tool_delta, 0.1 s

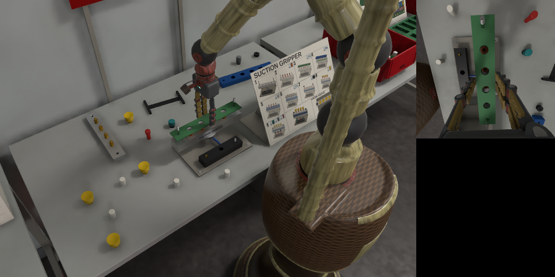R -12 877 947, 1 100 1, -59 0 80, 49. Base. Camera 1018, -1 72 69, 100 1 0

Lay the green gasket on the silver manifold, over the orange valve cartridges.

R500500506500500500494 B500500500
